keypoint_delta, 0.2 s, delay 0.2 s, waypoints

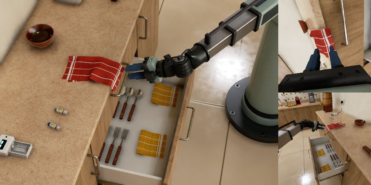R -50 1310 1146, -89 40 23, 36 91 -20, 30. Camera 1770, -1 78 62, 100 1 0

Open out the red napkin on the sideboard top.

R478449502502518526546566466
